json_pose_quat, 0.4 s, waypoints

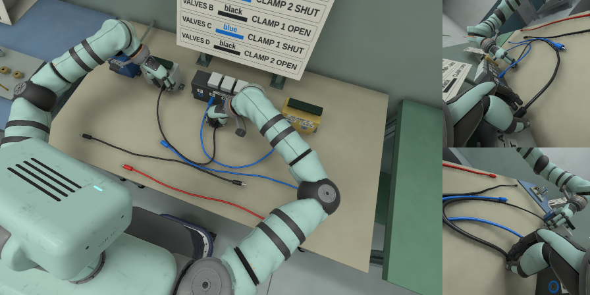R 553 -86 13, -1 0 -100, 1 100 0, 8, tips 12 29 104, 20 49 105, 6 50 105. L 616 134 45, 0 0 -100, 2 100 0, 25, tips 13 -21 105, 20 -58 105, 5 -58 105. Base. Camera 228 -218 687, 35 12 -93, 33 -94 0
{"right": {"position": [0.553, -0.086, 0.013], "rotation": [0.006, -0.005, -1.000, -0.002], "gripper": 0.008, "thumb": [0.012, 0.029, 0.104], "index": [0.020, 0.049, 0.105], "middle": [0.006, 0.050, 0.105]}, "left": {"position": [0.616, 0.134, 0.045], "rotation": [0.000, -0.010, -1.000, 0.000], "gripper": 0.025, "thumb": [0.013, -0.021, 0.105], "index": [0.020, -0.058, 0.105], "middle": [0.005, -0.058, 0.105]}, "base": [0.000, 0.000, 0.000]}

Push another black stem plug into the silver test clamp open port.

{"right": {"position": [0.553, -0.086, 0.012], "gripper": 0.027, "thumb": [0.013, 0.020, 0.104], "index": [0.020, 0.058, 0.105], "middle": [0.006, 0.060, 0.105]}, "left": {"thumb": [0.013, -0.020, 0.104], "index": [0.020, -0.059, 0.105], "middle": [0.005, -0.058, 0.106]}}
